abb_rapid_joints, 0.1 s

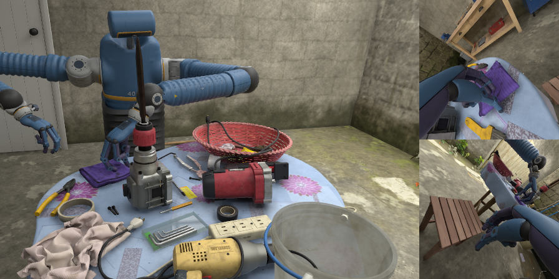R joints 61 99 -52 139 105 -33 -24, 499 -360 674, 10 15 -98, 56 81 18, 31, tips 15 19 145, 24 65 142, 7 65 142, -9 31 70. L joints 116 25 -93 90 92 -50 4, 843 -88 750, 3 -4 -100, -47 88 -4, 36, tips 15 -16 144, 23 -67 142, 6 -67 142, -9 -31 70. Torso joints 101. Camera 1753 -85 1203, -88 28 -38, 28 96 4
T_ROB_R: MoveAbsJ [61.2,99.3,-51.8,138.7,104.6,-32.9,-23.8], vmax, fine, tool0;
T_ROB_R: g_MoveTo 31.1;
T_ROB_R: Set_thumb [15.1,18.6,144.6];
T_ROB_R: Set_index [23.8,64.5,142.3];
T_ROB_R: Set_middle [6.6,65.0,142.1];
T_ROB_R: Set_ring [-8.7,31.2,70.4];
T_ROB_L: MoveAbsJ [115.6,25.2,-92.8,90.4,92.1,-50.0,4.1], vmax, fine, tool0;
T_ROB_L: g_MoveTo 35.8;
T_ROB_L: Set_thumb [14.6,-16.1,144.5];
T_ROB_L: Set_index [23.3,-66.8,141.8];
T_ROB_L: Set_middle [6.2,-66.9,142.1];
T_ROB_L: Set_ring [-8.7,-31.2,70.5];
Set_torso [101.1];

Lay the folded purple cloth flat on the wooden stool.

T_ROB_R: g_MoveTo 31.0;
T_ROB_R: Set_thumb [15.1,18.2,144.6];
T_ROB_R: Set_index [23.7,65.2,142.5];
T_ROB_R: Set_middle [6.5,64.2,142.1];
T_ROB_R: Set_ring [-8.8,31.0,70.4];
T_ROB_L: g_MoveTo 29.3;
T_ROB_L: Set_thumb [14.6,-20.1,144.4];
T_ROB_L: Set_index [23.7,-63.7,141.8];
T_ROB_L: Set_middle [6.1,-62.4,142.1];
T_ROB_L: Set_ring [-8.7,-31.1,70.6];
